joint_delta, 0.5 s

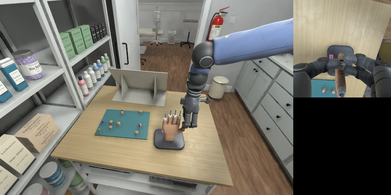R joints 121 42 -125 126 -67 14 -6, 608 -224 1037, -4 2 -100, -100 9 5, 6, tips 0 -16 158, 15 11 159, -15 15 160. Torso joints 740. Camera 143 -9 1568, 79 -2 -61, -3 -100 0

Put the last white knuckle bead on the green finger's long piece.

R500500500500500500500509t500495500i500505500m500505500
